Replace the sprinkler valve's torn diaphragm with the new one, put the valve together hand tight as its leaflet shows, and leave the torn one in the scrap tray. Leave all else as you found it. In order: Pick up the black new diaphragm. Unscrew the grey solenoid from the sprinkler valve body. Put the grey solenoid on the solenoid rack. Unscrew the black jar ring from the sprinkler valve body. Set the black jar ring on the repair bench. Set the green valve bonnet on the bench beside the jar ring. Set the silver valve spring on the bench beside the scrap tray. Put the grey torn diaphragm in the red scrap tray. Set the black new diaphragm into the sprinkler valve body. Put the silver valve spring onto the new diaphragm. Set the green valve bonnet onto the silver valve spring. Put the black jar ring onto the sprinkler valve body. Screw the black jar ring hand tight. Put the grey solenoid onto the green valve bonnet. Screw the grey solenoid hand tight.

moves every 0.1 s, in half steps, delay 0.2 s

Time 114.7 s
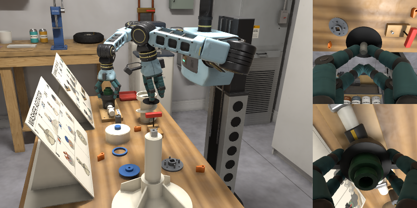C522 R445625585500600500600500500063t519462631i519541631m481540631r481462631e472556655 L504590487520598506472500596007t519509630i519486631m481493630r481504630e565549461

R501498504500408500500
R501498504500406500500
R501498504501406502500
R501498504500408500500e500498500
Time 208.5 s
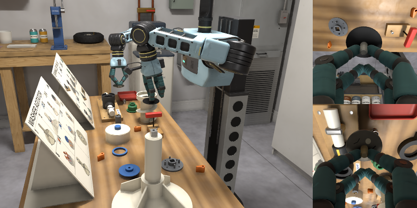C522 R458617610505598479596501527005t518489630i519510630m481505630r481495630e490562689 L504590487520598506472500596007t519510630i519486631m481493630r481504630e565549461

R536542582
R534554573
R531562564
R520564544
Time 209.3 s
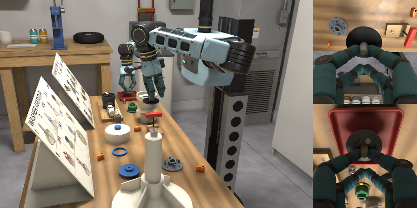C522 R466634630506598479596500527005t518489630i519510630m481505630r481495630e506566702 L504590487520598506472500596007t519509630i519486631m481493630r481504630e565549461

hold
hold
R502500499
hold
hold
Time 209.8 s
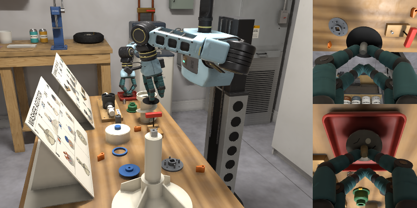C522 R467636630506598479596500527005t518489630i519510630m481505630r481495630e507567702 L504590487520598506472500596007t519509630i519486631m481493630r481504630e565549461

hold
hold
R502498499
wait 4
R501502502
R501504502
R503508501
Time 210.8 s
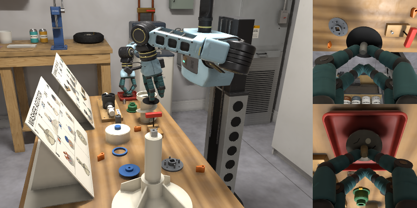C522 R466636630506598479596500527005t518489630i519510630m481505630r481495630e506567702 L504590487520598506472500596007t519509630i519486631m481493630r481504630e565549461

R503508501 Lt500495498i500510496
R503508501
hold
R502504499
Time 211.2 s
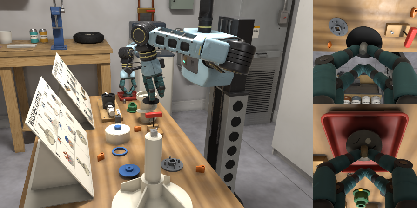C522 R466638630506598479596500527005t518489630i519510630m481505630r481495630e506567702 L504590487520598506472500596007t519509630i519486631m481493630r481504630e565549461

R502504499
R500506500
R501506502
R503498501
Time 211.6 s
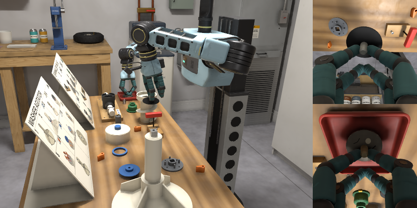C522 R467638630506598480596500527005t518489630i519510630m481505630r481495630e506567702 L504590487520598506472500596007t519509630i519486631m481493630r481504630e565549461

R501498502
hold
Rt500512495i500479488
hold
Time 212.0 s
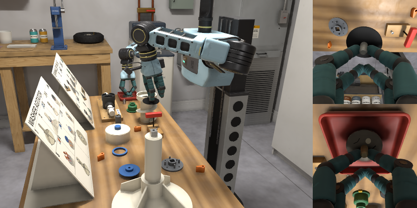C522 R466638630506598480596500527005t518489630i519510630m481505630r481495630e506567702 L504590487520598506472500596007t519509630i519486631m481493630r481504630e565549461

hold
Rt500510496i500483491m500484491r500517491
Rt500504499i500493497m500494497r500507497
Rt500499500i500501500m500501500r500499500
Rt500497500i500503500m500503500r500497500
Rt500495500i500505500m500504500r500495500
Rt500491500i500509500m500511500r500488500
Rt500493500i500507500m500511500
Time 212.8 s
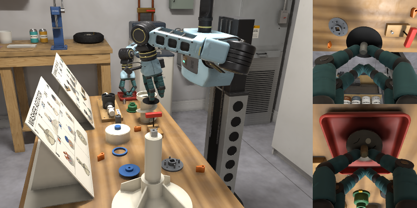C522 R466638630506598480596500527010t518486630i519512630m481508631r481493631e506567702 L504590487520598506472500596007t519509630i519486631m481493630r481504630e565549461

Rt500498501i500504501r500491501
Rt500498501i500505501m500508500r500492500
Rt500498501
hold
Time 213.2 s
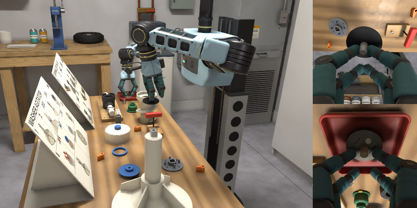C522 R466638630506598480596500527024t518479630i519519630m481518631r481482631e506567702 L504590487520598506472500596007t519509630i519486631m481493630r481504630e565549461

hold
Rt500498500i500502500m500501500r500498500
R502492499i500501500r500499500
R502484499
R502470499
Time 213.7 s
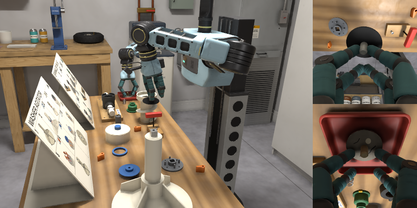C522 R466638630506598480596500527031t518476631i519524631m481523631r481476631e506567702 L504590487520598506472500596007t519509630i519486631m481493630r481504630e565549461

R503458501
R503454501
R503454501
R502468499
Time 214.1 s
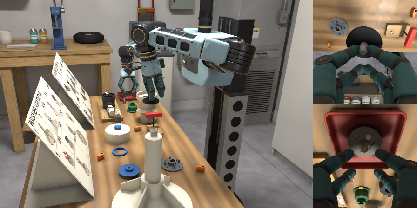C522 R467633630506598479596500527032t518476631i519524631m481523631r481476631e507566702 L504590487520598506472500596007t519509630i519486631m481493630r481504630e565549461

hold
hold
hold
L499500506
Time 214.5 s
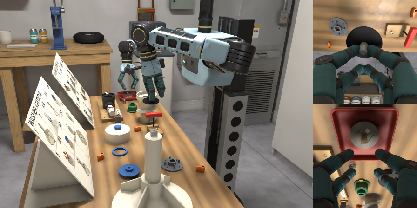C522 R466628629506598479596500527032t518476631i519524631m481523631r481476631e507566702 L504590487520598506472500596007t519509630i519486631m481493630r481504630e565549461

L493500512
L482500524
L471498536500496500500
L461500553500484500500t500495499i500511496
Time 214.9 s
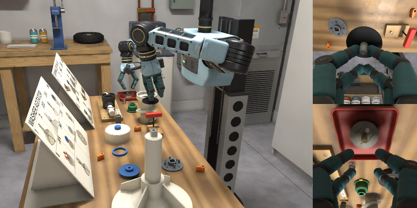C522 R467628629506598480596500527032t518476631i519524631m481523631r481476631e507566702 L503590488520598506472500596007t519509630i519486631m481493630r481504630e564549461

L453500567500470500500
L448504578501460502500t500493498i500513495m500511495r500489495
L446506582501456502500t500491496i500514493m500513493r500487493e438472527
L445508583501454502500t500490495i500516492m500515492r500485491
